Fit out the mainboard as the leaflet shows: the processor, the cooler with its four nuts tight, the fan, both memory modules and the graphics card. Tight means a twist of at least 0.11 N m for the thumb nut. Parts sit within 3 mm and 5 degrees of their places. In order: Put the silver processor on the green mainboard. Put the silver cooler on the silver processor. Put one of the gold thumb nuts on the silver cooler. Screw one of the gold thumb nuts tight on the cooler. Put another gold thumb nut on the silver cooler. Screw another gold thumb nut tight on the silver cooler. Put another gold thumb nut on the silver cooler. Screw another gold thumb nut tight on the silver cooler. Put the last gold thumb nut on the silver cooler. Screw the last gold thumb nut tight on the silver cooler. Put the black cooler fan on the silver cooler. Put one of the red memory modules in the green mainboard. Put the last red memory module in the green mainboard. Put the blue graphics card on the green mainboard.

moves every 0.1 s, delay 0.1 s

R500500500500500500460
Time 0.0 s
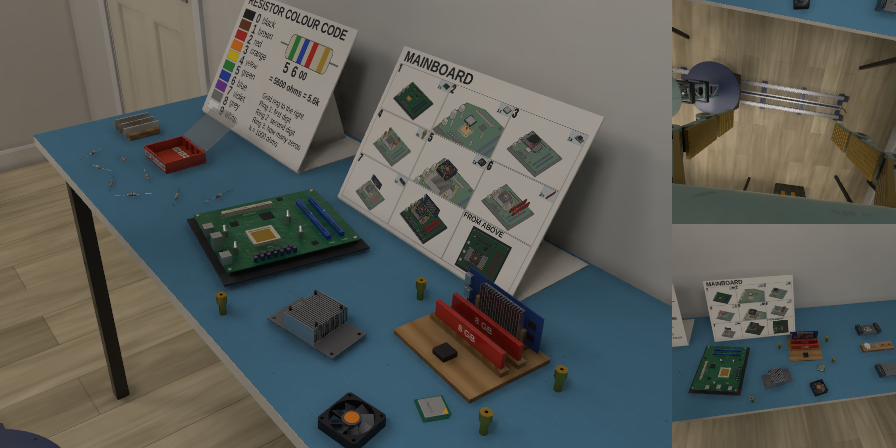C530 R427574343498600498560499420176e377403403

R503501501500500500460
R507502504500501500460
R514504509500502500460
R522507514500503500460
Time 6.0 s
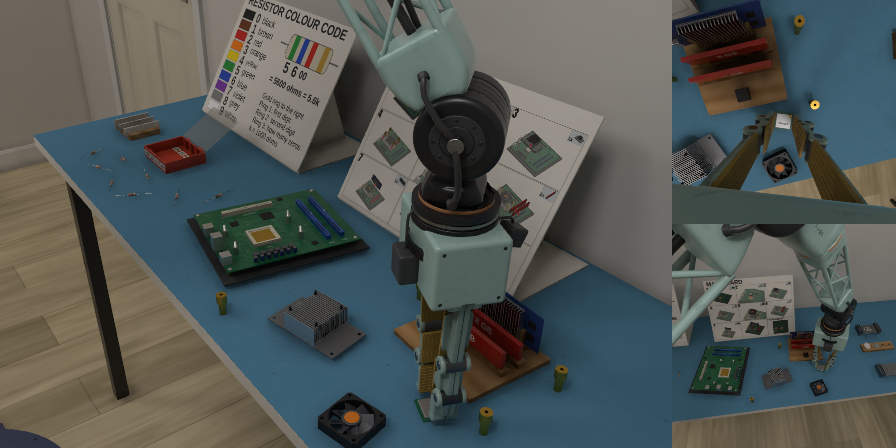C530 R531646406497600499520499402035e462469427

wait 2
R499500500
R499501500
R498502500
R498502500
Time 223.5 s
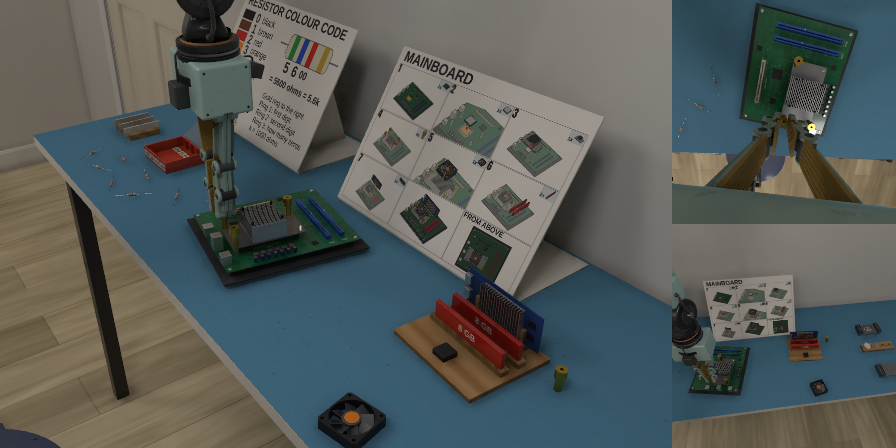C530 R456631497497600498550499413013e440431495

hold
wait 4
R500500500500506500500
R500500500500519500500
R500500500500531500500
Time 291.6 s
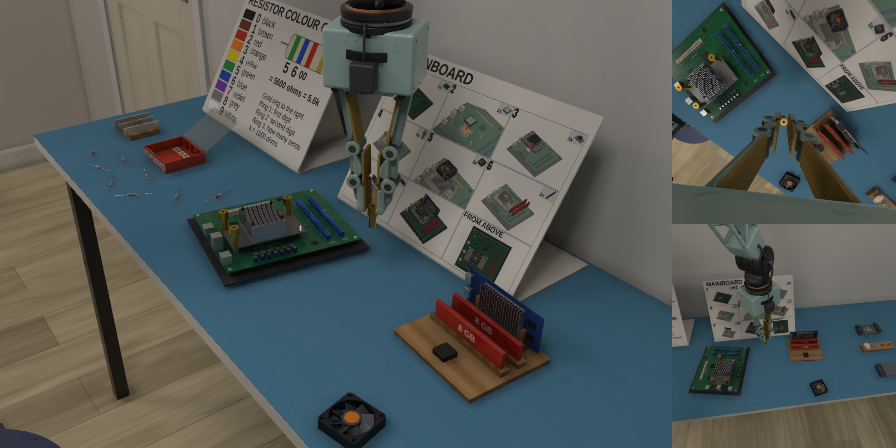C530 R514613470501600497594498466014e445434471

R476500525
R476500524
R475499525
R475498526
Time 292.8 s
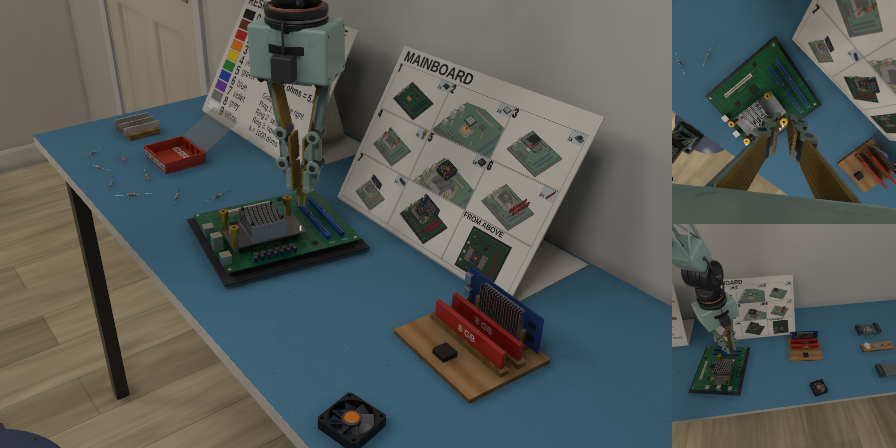C530 R488621497499600496594499466014e440431490

R500513499
hold
R500502500
hold
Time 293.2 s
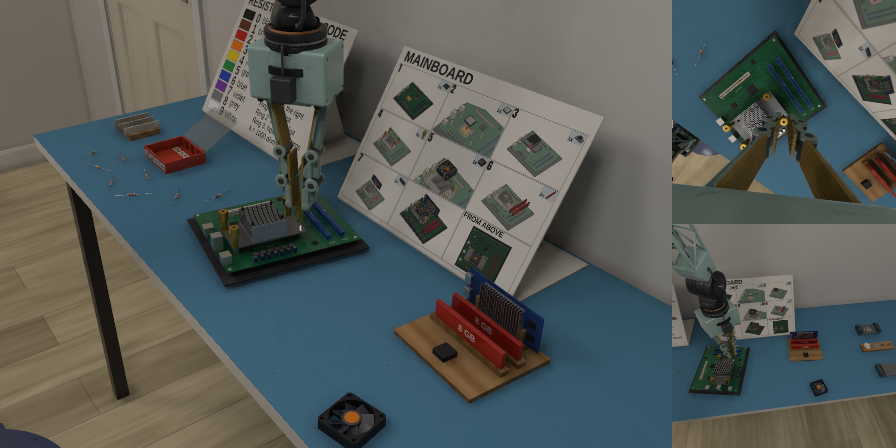C530 R488627496499600497594500466014e444435490

hold
hold
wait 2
R500501500
hold
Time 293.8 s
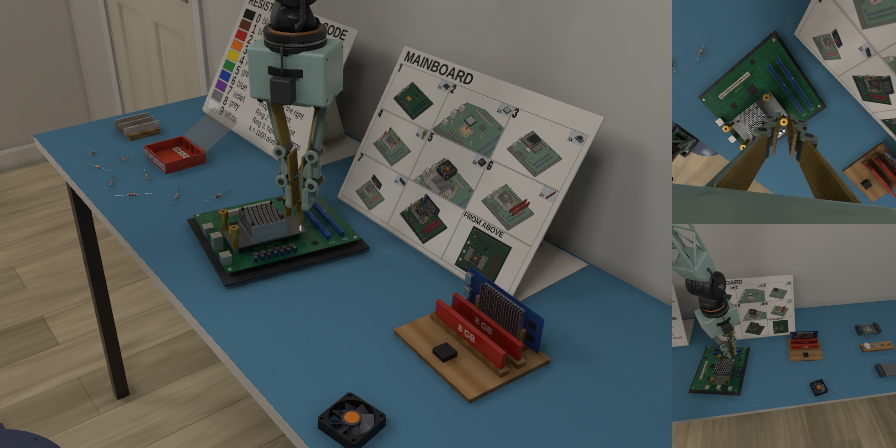C530 R488627497500600497594499466014e444435490

R500502500
R500503500
R500503500
R500503500
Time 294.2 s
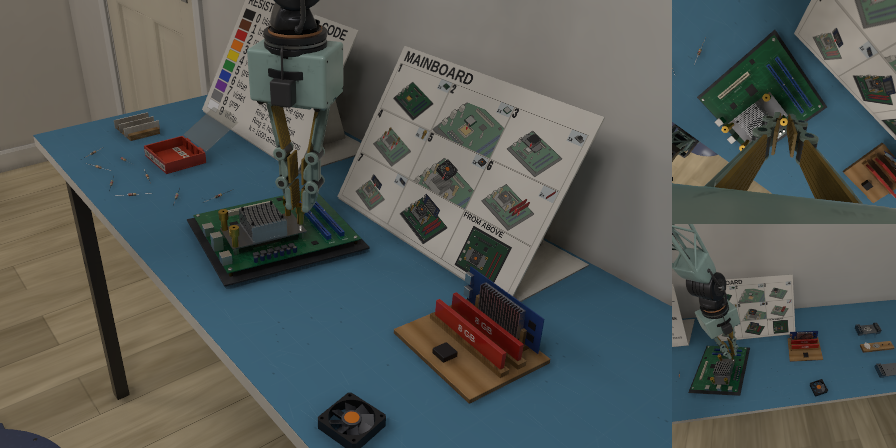C530 R488628497500600497594499466014e444436490

R500502500
R501503500
R500503500
R500503500
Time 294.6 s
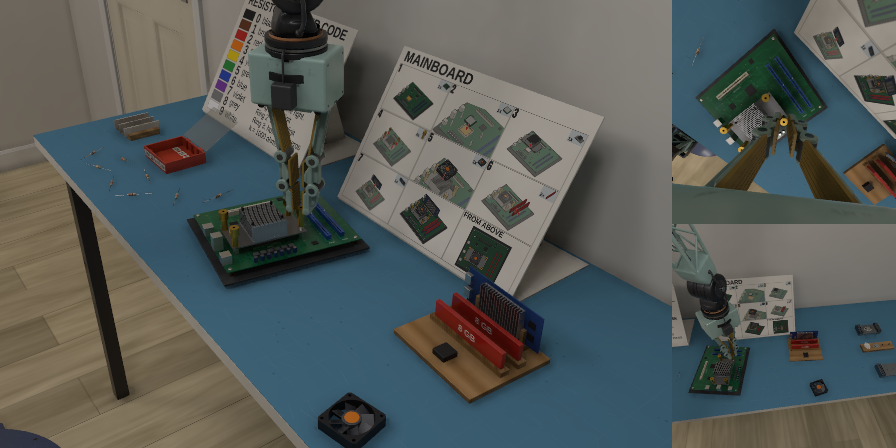C530 R488630497500600497594499466014e445436490

R500503500
R500503500
R499502500
R499501500
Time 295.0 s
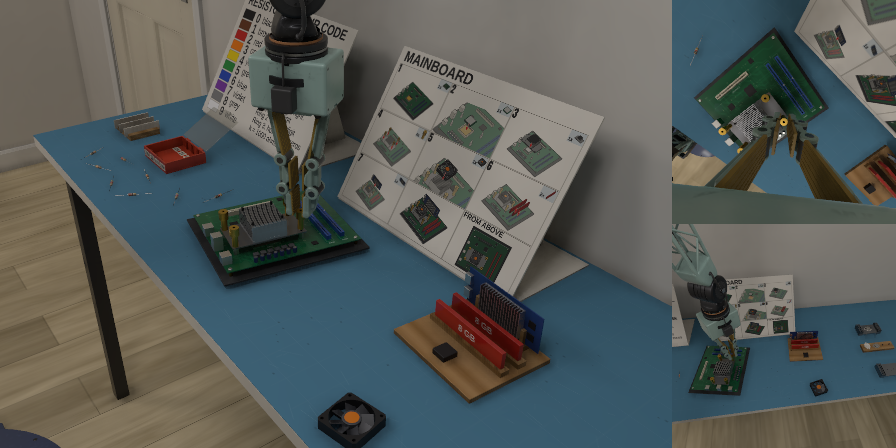C530 R488631497500600497594499466014e446438490

hold
hold
hold
hold
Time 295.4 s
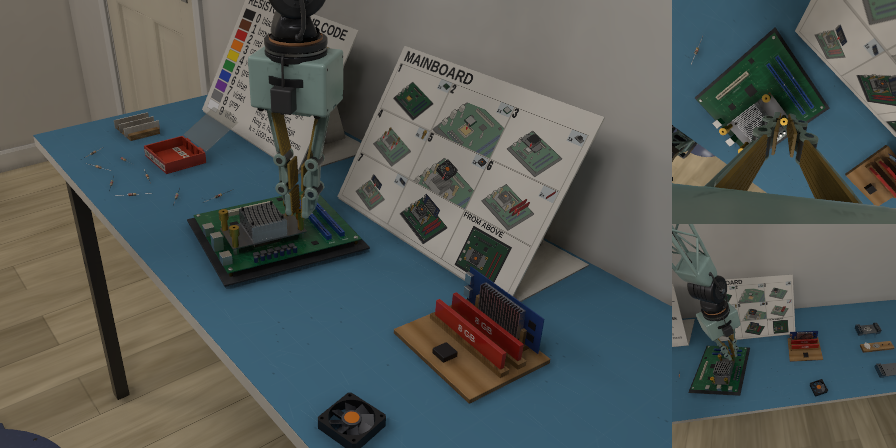C530 R488631497499600497594500466013e446438490

hold
hold
R500500500500500500490
hold
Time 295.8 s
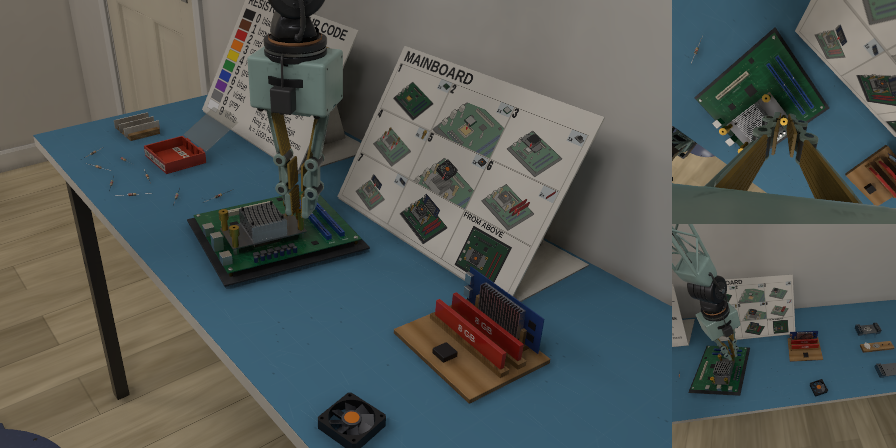C530 R488631497499600497594500466013e446438490

hold
hold
hold
hold
hold
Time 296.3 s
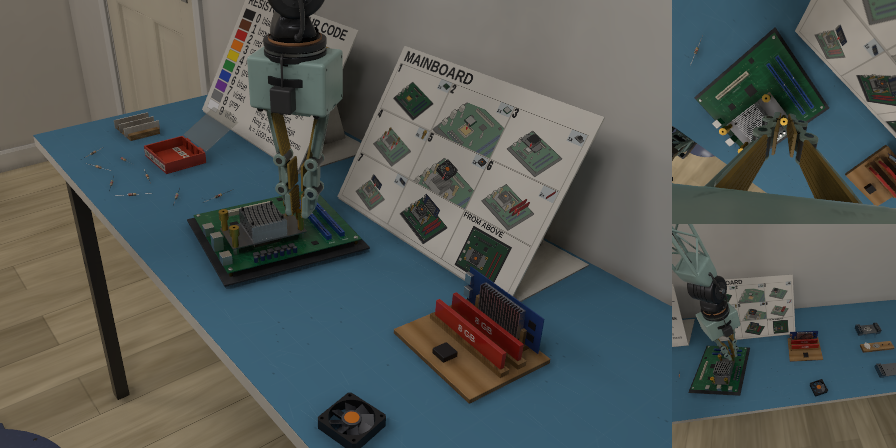C530 R488631497500600497594499466013e446438490

hold
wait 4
R501500499500502500500
R501500500500508500500
R500500500500513500500
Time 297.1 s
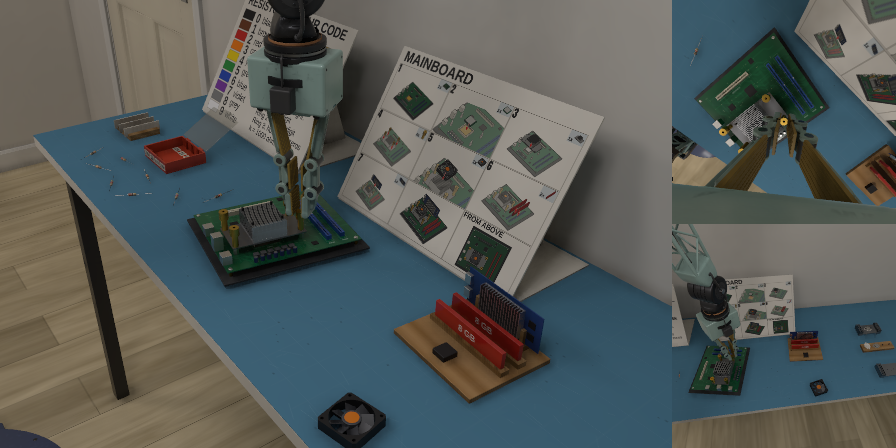C530 R488631497499600497593500464013e446438490

R500500500499515500500
R500500500500516500500
R500500500500516500500
R500500499500516500500
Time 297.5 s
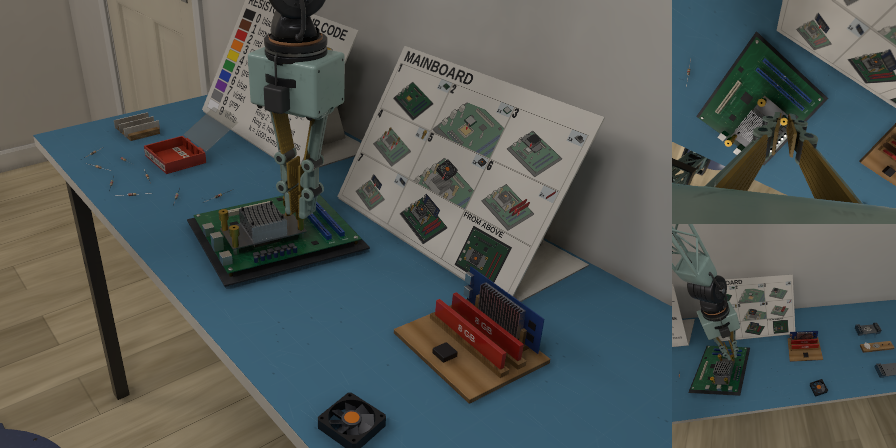C530 R488631496499600497583500444013e446438491

R500500500500516500500
R500500500500516500500
R500500500500516500500
R500500500500516500500
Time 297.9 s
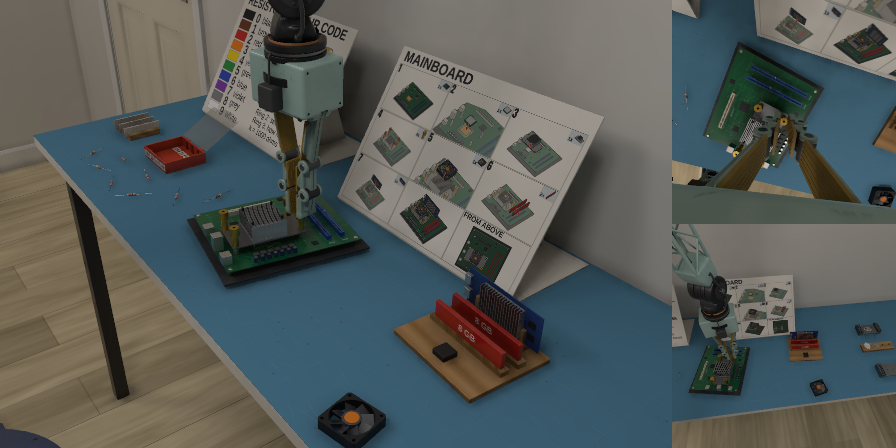C530 R487631496498600498567499426013e446438490

R500500500500516500500
R500500500499515500500
R500500500500515500500
R500500500500516500500
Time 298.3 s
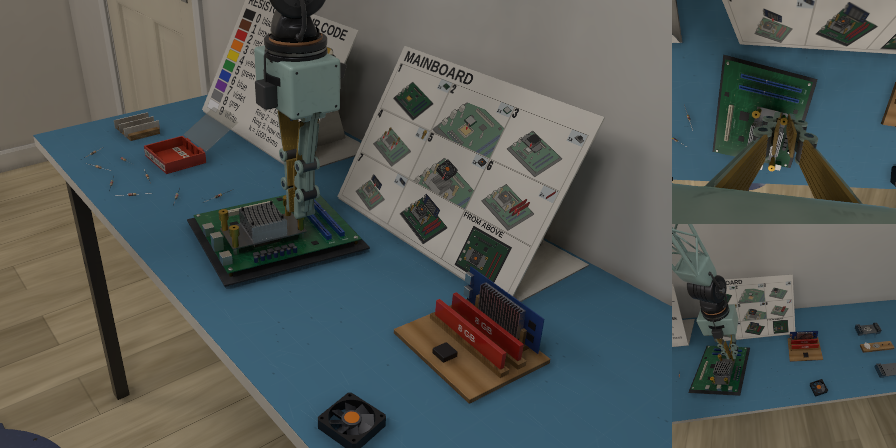C530 R487631496497600497549499413013e446438491

R500500500500516500500
R500500500500516500500
R500500500500516500500
R500500500500514500500
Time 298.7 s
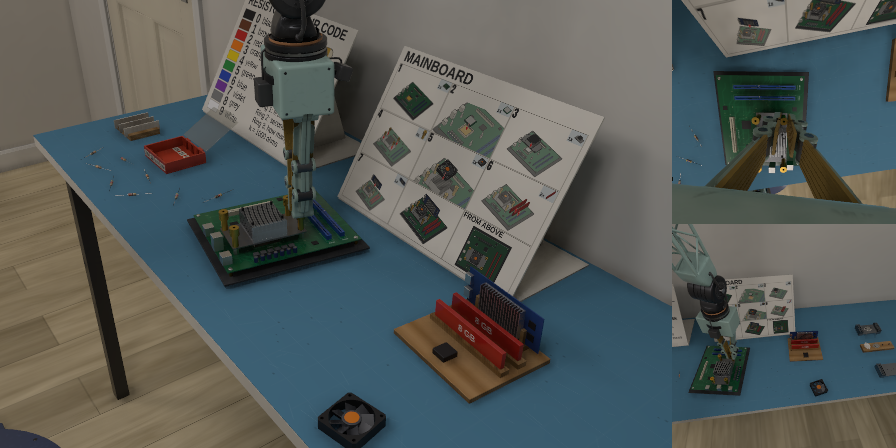C530 R487631496497600499527499404013e446438491

hold
hold
R500500500500501500500
R500500500500511500500
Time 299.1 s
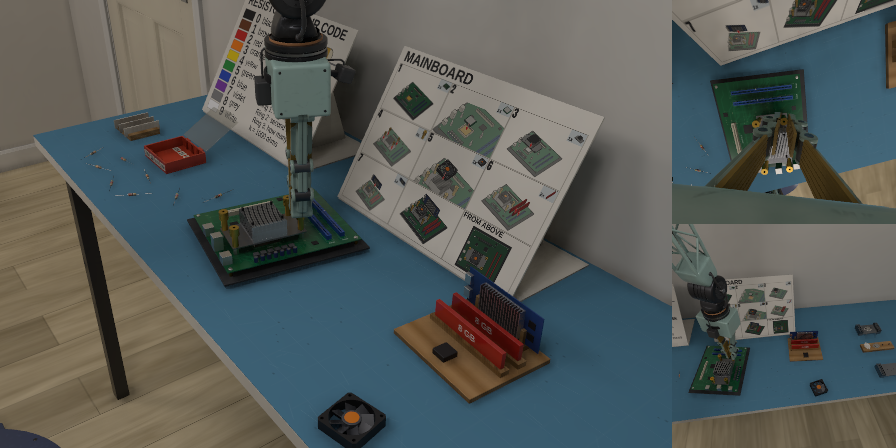C530 R487631496497600498518499402012e446438490

R500500499500525500500
R500500499500535500500
R500500500500538499500
R500499500500537499500
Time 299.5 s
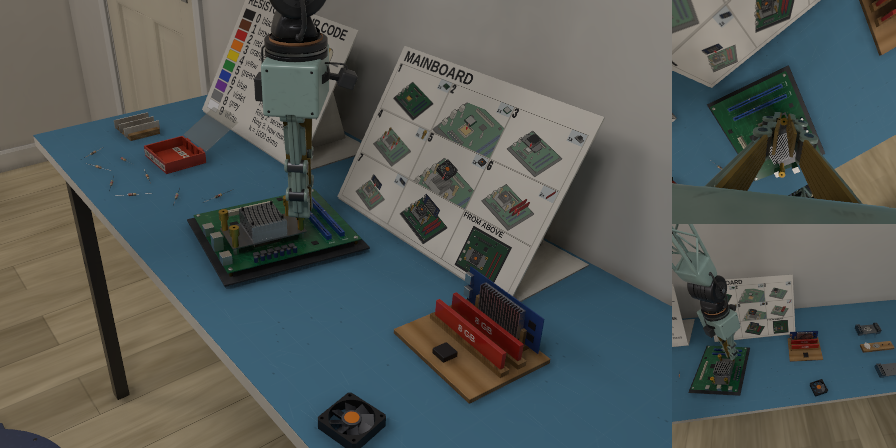C530 R487631497497600500480499402012e446438490

R500499500500537500500
R500499500500537501500
R500500500500537500500
R500500500500537500500
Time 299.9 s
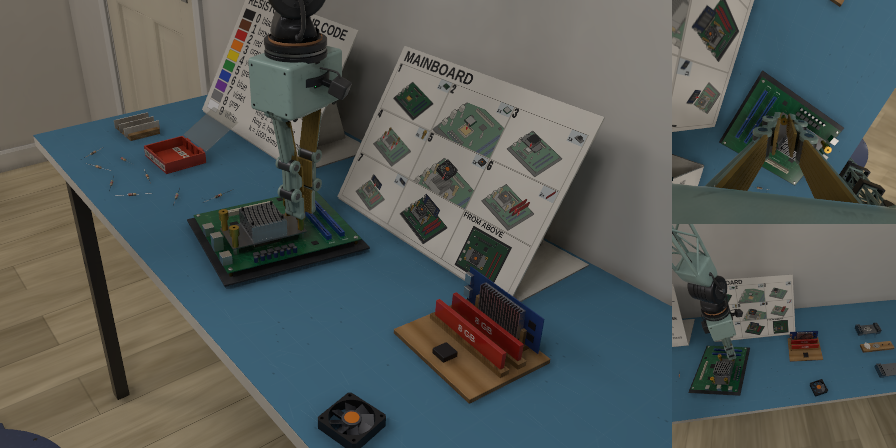C530 R486631497497600501432499427012e446438490

R500500500500537500500
R500500499500538500500
R500500499500537500500
R500500500500537500500
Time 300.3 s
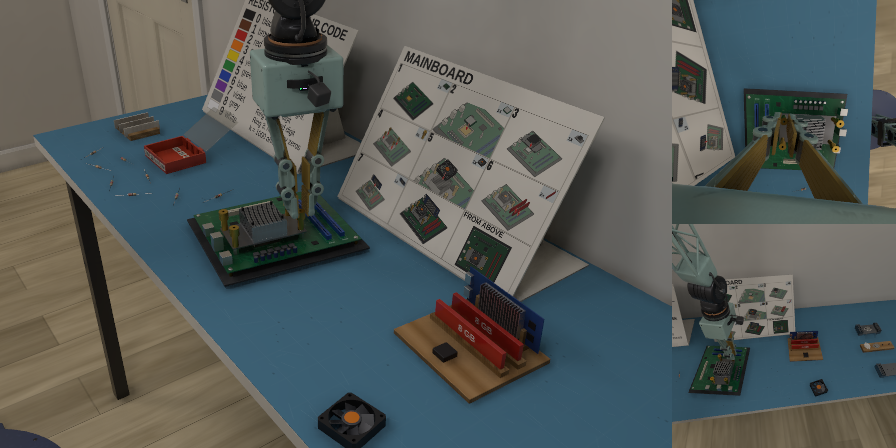C530 R486631497498600502404499473012e446438490

R500500500500537500500
R500500500499537500500
R500500500500537500500
R500500500500538499500
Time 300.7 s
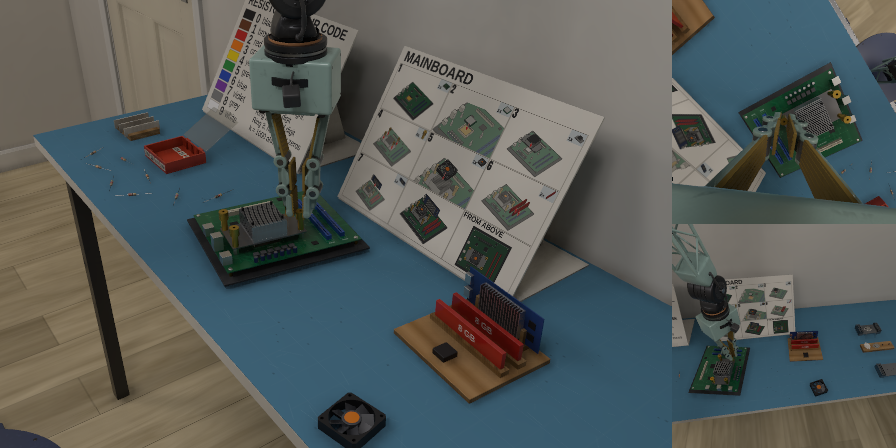C530 R486631498499600502403499526012e446438491

R500500499500538499500
R500499500500537500500
R500499500500529500500
R499499500500515500500
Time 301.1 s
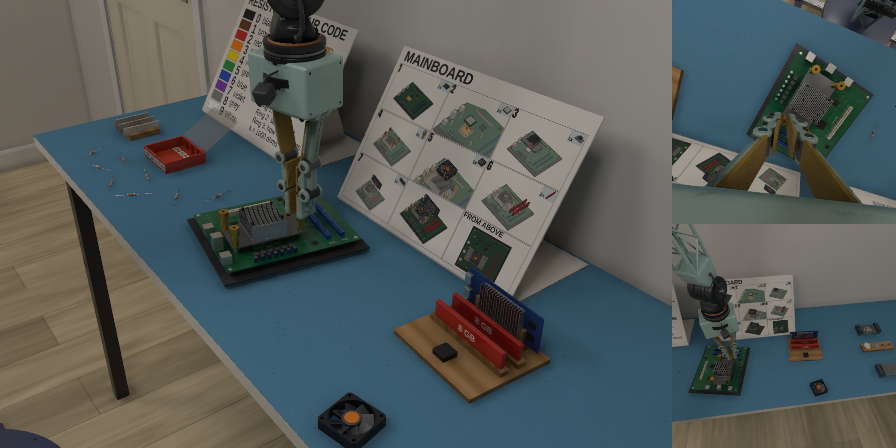C530 R487631498501600503430499572012e446438490

hold
hold
R500500500500500500514
R500500500500500500509
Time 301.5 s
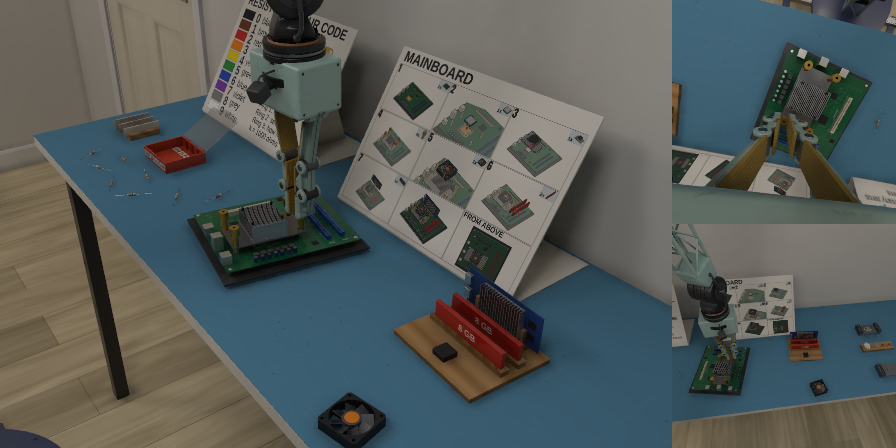C530 R487631498502600502436499577012e446437490

hold
hold
hold
hold
R500500500500492500500
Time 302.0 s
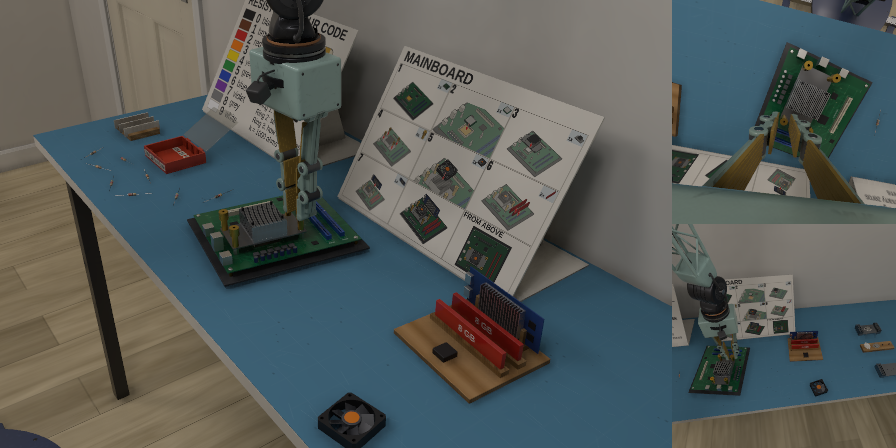C530 R487631498502600502436499577022e446437490

R500500500500478500500
R500500500500468500500
R500500500500464500500
R500500500500464500500
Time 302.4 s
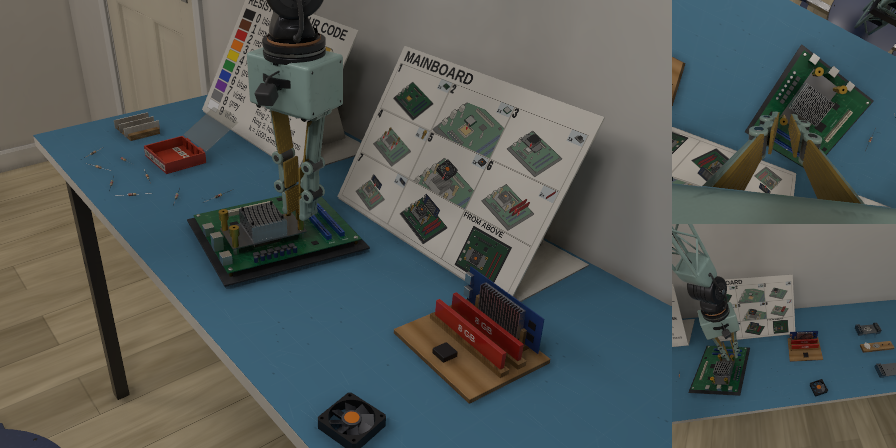C530 R486631498501600503418499557022e446437490

R500500500500464500500
R500500501500464500500
R501500500500464501500
R501500500500464501500
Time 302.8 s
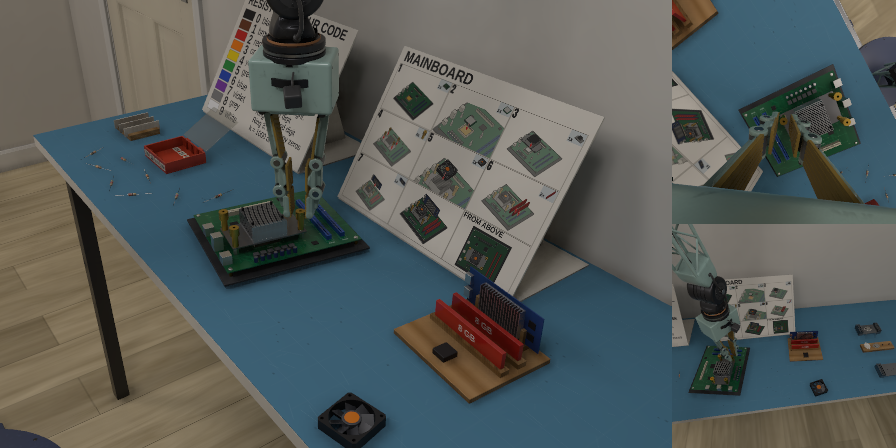C530 R486631498500600503400499508022e446437490

R500500500500464500500
R499500500500464500500
R500500500500464500500
R500500500500464500500
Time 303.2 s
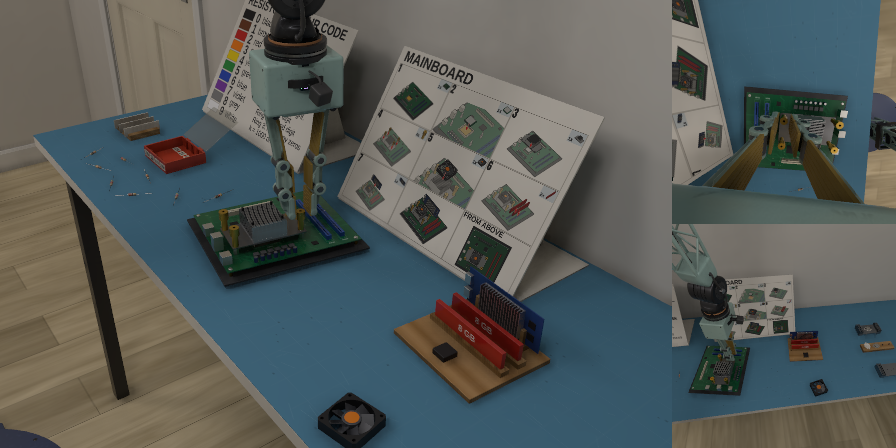C530 R486631497498600502410499457022e446438490

R500500500500464500500
R500500500500464500500
R500500500500464500500
R500500500500464500500
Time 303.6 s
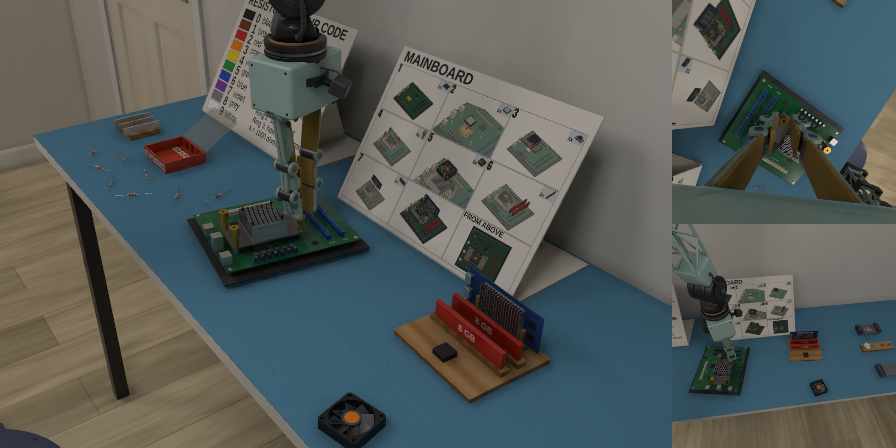C530 R486631497497600501444499417022e446438491

R500500500500464500500
R500500500500465500500
R500500500500464500500
R500499500500464500500
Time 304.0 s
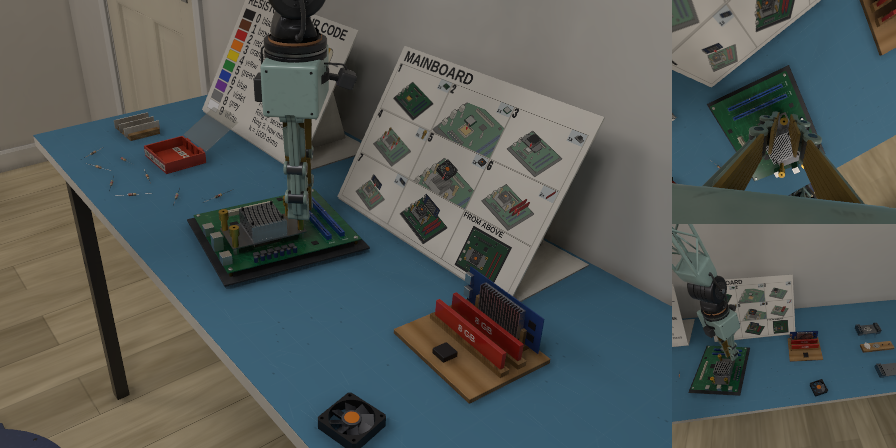C530 R486631496497600499493499400022e446438491

R500500500500464500500
R500500500500464500500
R500500500500465500500
R501500500500475500500
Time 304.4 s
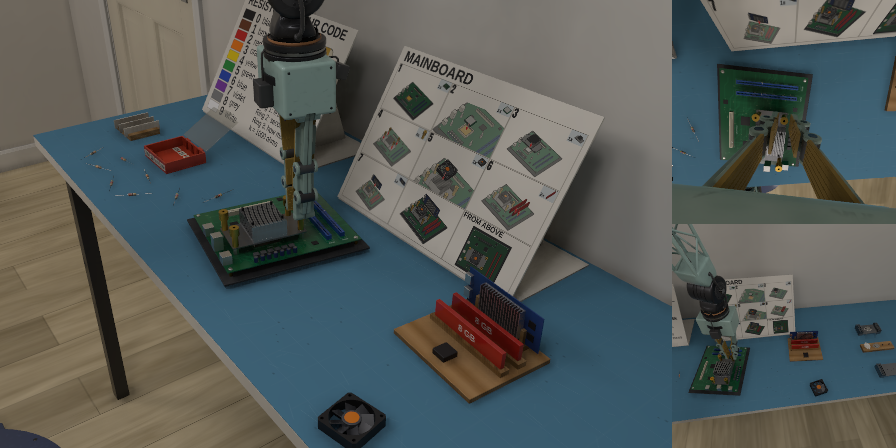C530 R487631496498600498545499411022e446438491

R500500500500489500500
hold
hold
hold
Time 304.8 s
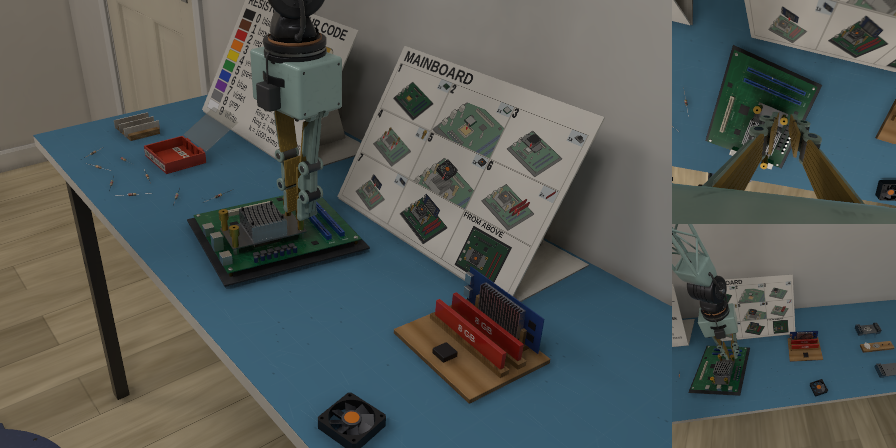C530 R487631496498600497564499423022e446438491

R500500500500500500478
hold
hold
hold
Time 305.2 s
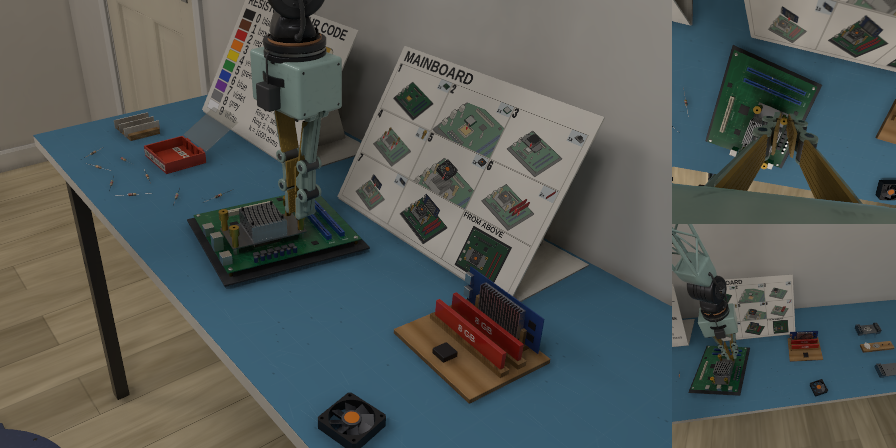C530 R487631496498600497564499423013e446438491

hold
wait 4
R500500500500504500500
R500500500500517500500
R500500500500530500500
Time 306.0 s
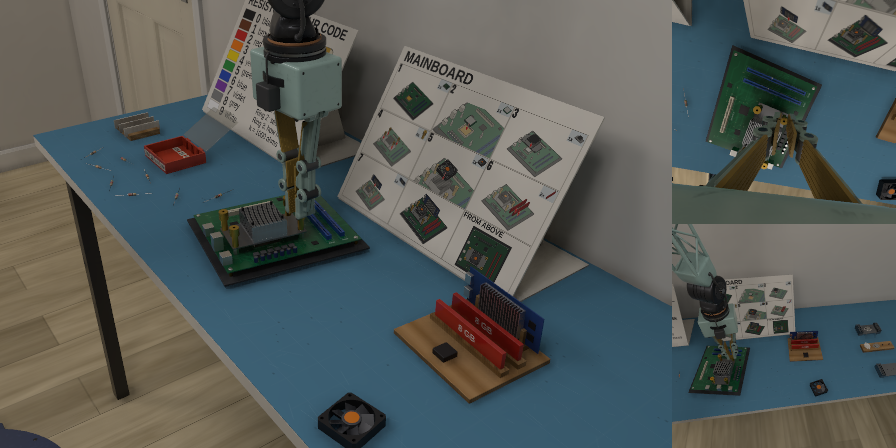C530 R487631496498600497562499422012e446438491

R500500500500536500500
R500500500500536500500
R500500500500536500500
R500500500500536500500
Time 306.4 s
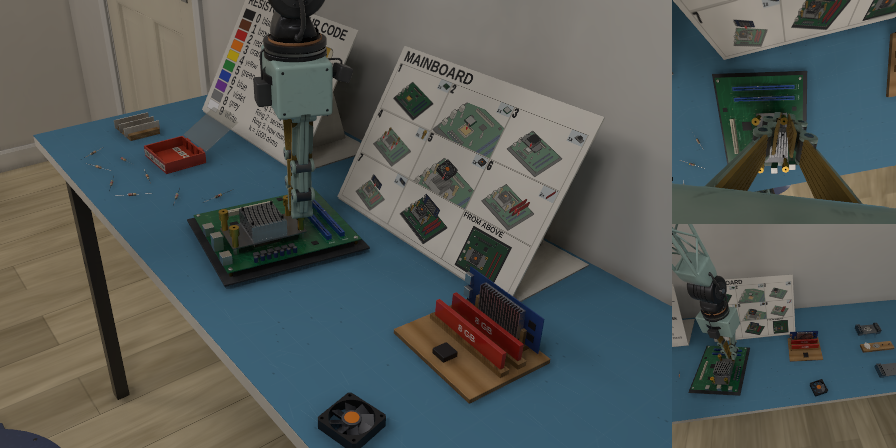C530 R487631496497600498520499402012e446438491

R500500500500536500500
R500500500500536500500
R500500500500536500500
R500500500500536500500
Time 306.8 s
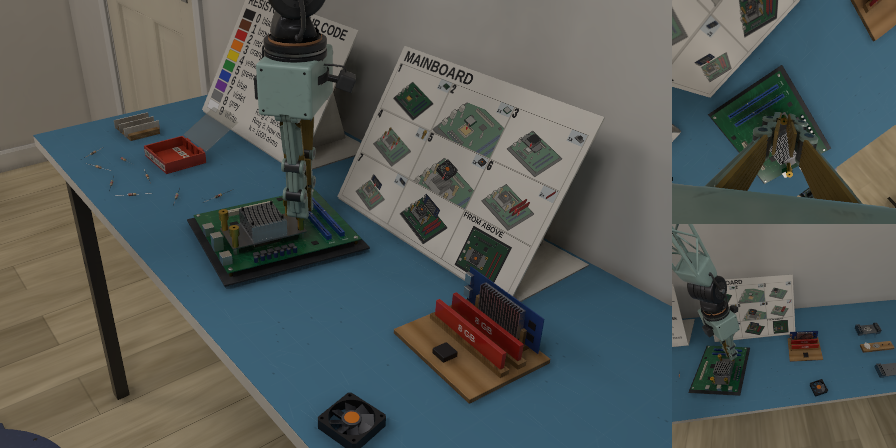C530 R486631497497600500467499406012e446438490

R500500500500536500500
R500500500500536500500
R500500500500536500500
R500500500500536500500
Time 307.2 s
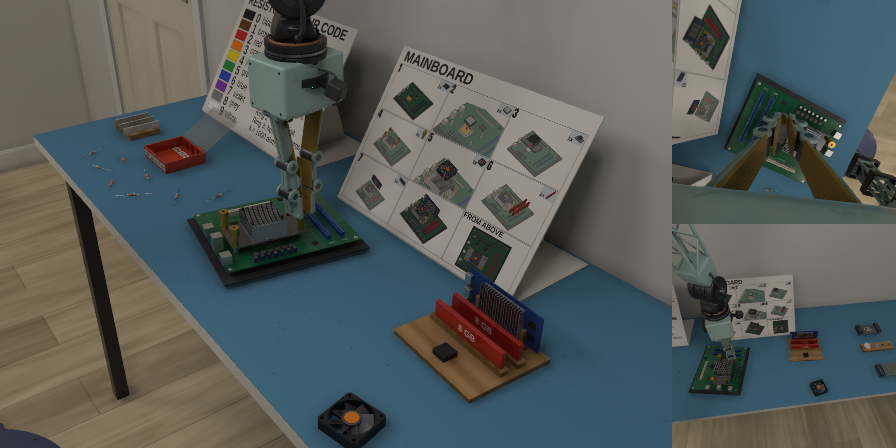C530 R486631497497600502424499435012e446438490

R500500500500536500500
R500500500500536500500
R500500500500536500500
R500500500500536500500
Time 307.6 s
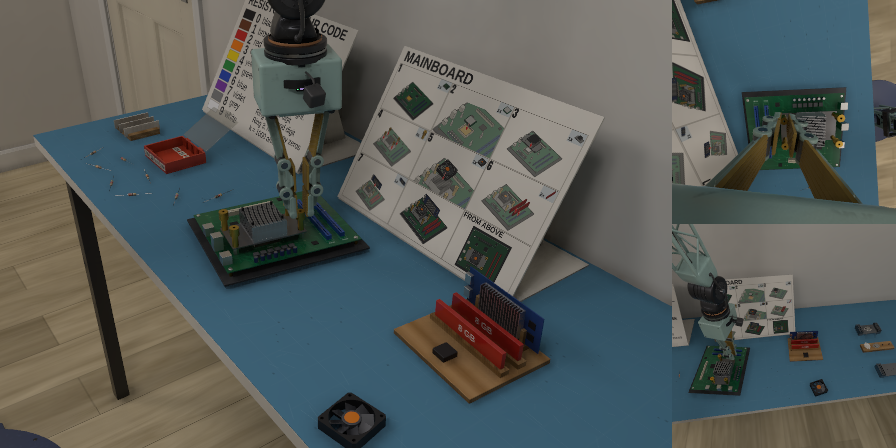C530 R486631498498600503402499482012e446438490

R500500500500535500500
R500500500500536500500
R500500500500536500500
R500500500500536500500
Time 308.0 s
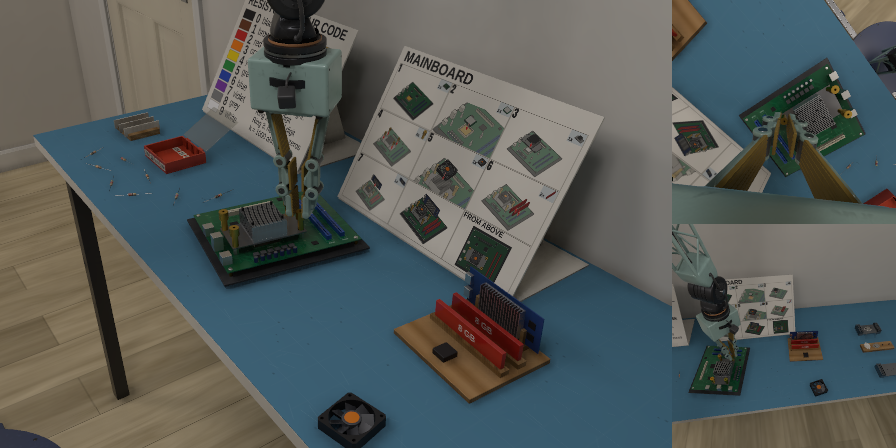C530 R486631498500600503406499534012e446438490

R500500500500536500500
R500500500500529500500
R500500500500515500500
hold
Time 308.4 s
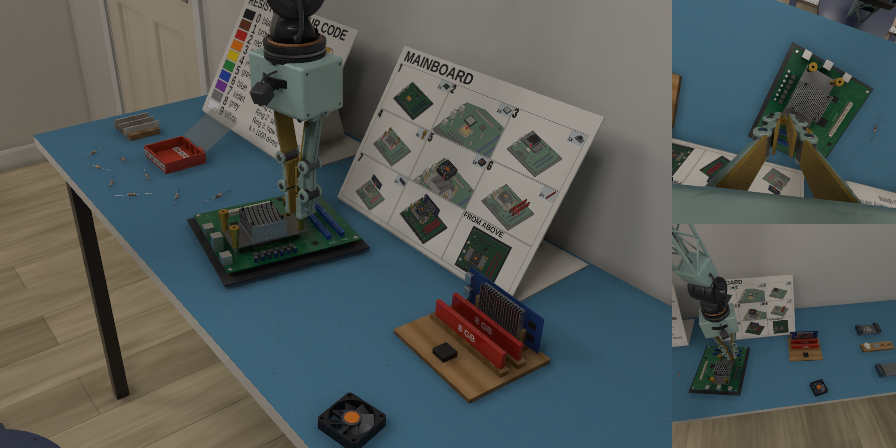C530 R487631498502600503433499574012e446438490

hold
R500500500500500500514
R500500500500500500509
hold
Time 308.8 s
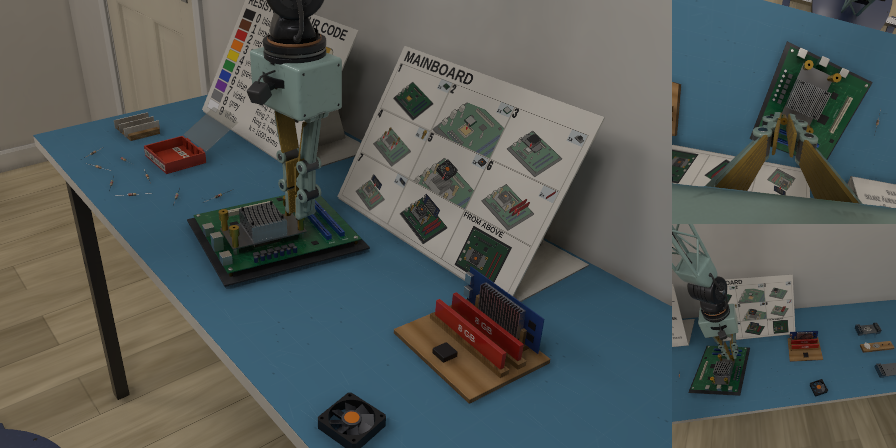C530 R487631498502600503436499577013e446438490

hold
hold
hold
hold
R500500500500493500500
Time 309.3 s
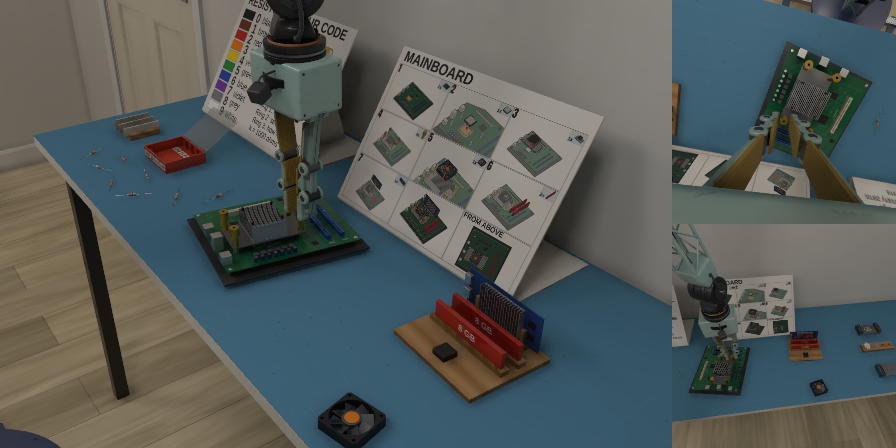C530 R487631498502600503436499577022e446438490

R500500500500480500500
R500500500500469500500
R500500500500464500500
R500500500500463500500
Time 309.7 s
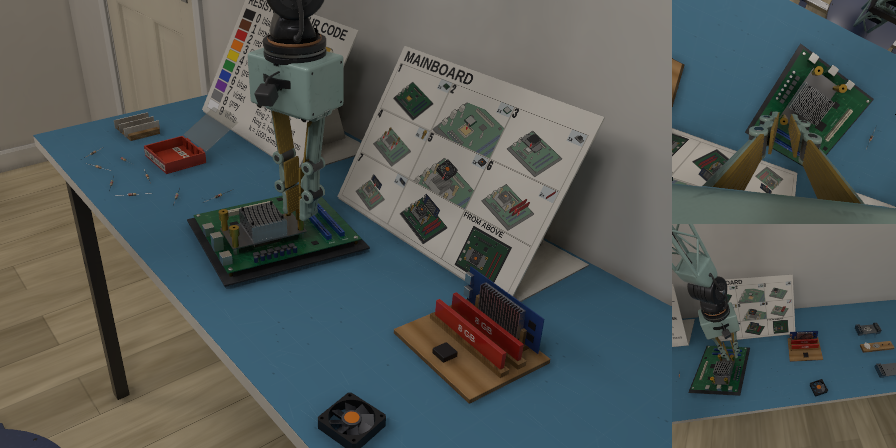C530 R487631498501600503419499559022e446438490

R500500500500464500500
R500500500500464500500
R500500500500464500500
R500500500500464500500
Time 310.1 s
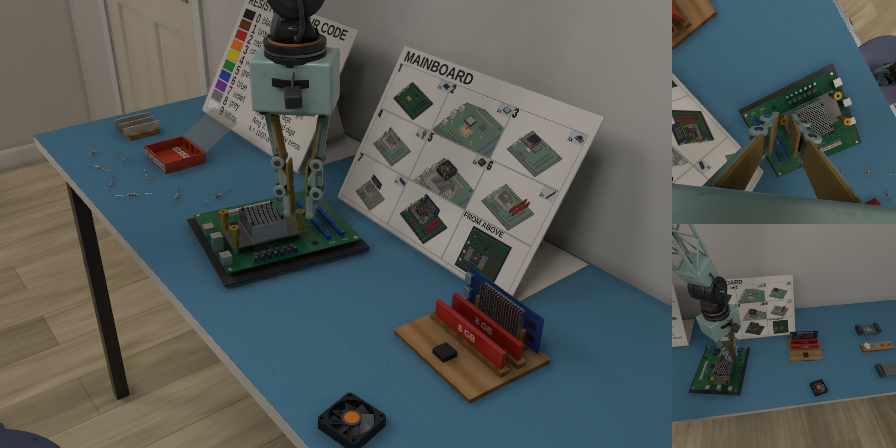C530 R486631498499600503400499509022e446438490

R500500500500464500500
R500500500500464501500
R500500500500464501500
R500500500500464500500
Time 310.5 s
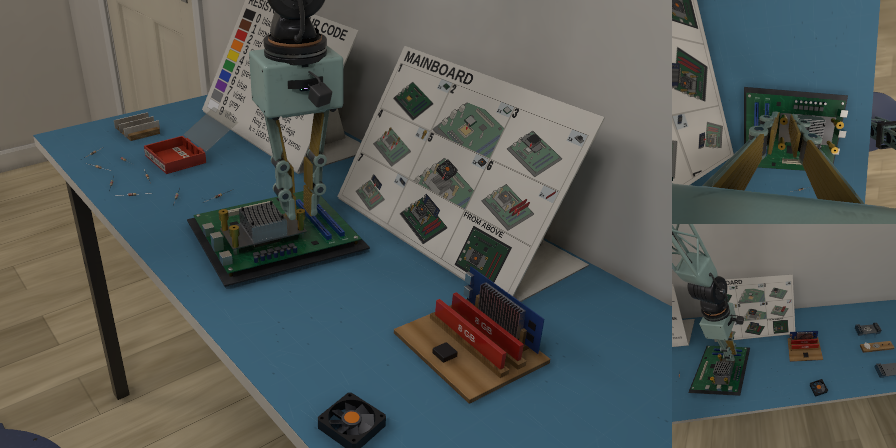C530 R486631497498600502410499457022e446438490

R500500500500464500500
R500500500500464500500
R500500500500465500500
R499500500500465500500
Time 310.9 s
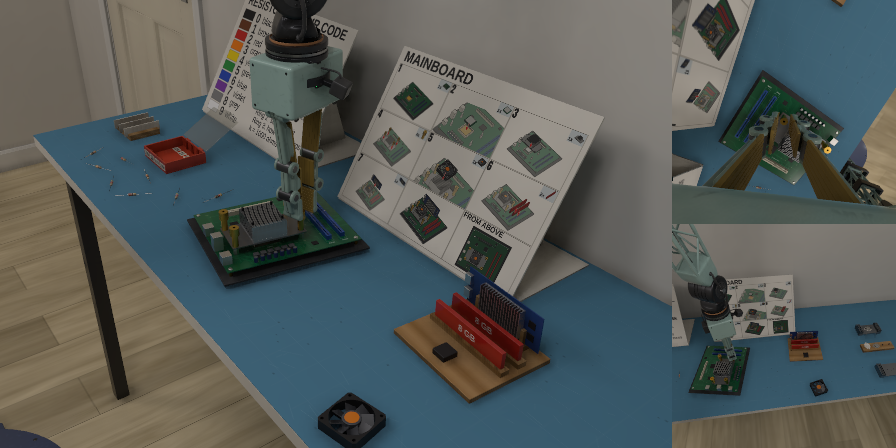C530 R486631497496600501444499417022e446438490

R499500500500464500500
R500500500500464500500
R500500500500464500500
R500500500500464500500
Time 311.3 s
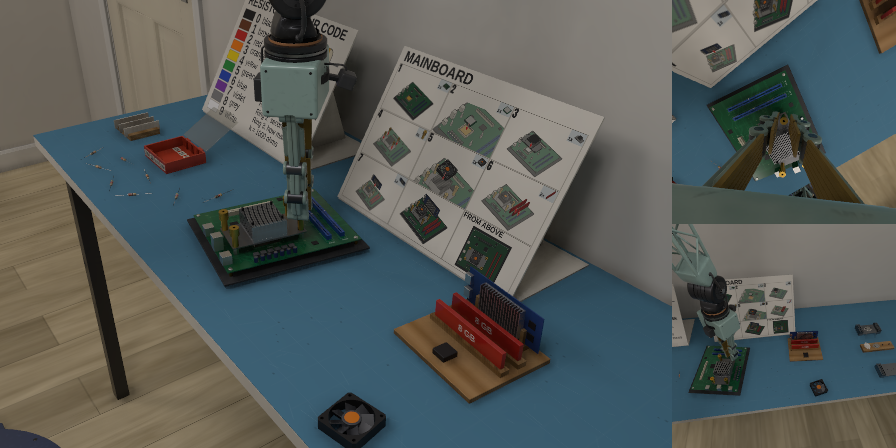C530 R486631496497600499492499400022e446438491

R500500500500464500500
R501500500500464500500
R501500500500464500500
R500500500500473500500
